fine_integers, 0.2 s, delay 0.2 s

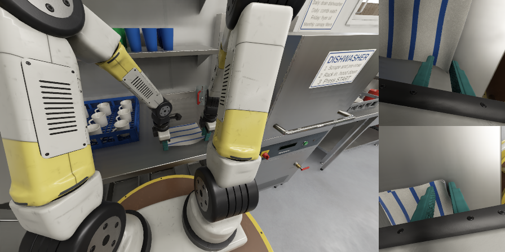R 455 -274 26, 20 1 -98, -98 0 -20, 28. L 451 -45 26, 19 0 -98, -98 -1 -19, 33. Camera -53 -26 516, 77 -23 -60, -29 -96 0
45503,-27367,2613,-21171,21122,-2057,2801,45118,-4486,2638,-21267,21128,-2030,3275

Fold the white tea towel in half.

45062,-27286,4310,-21321,21188,-2002,6981,44682,-4527,4434,-21358,21142,-1890,6967
